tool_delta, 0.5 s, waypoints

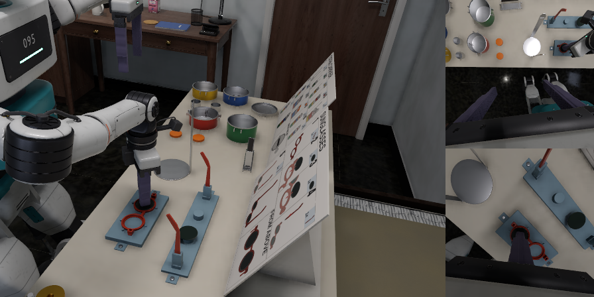R -147 628 743, 0 100 0, 42 0 -91, 0. L -227 367 1026, 0 100 0, -7 0 -100, 128. Camera 659, 4 53 85, 100 -8 0

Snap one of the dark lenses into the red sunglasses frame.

R500500507500500500501 L500500500500500500500
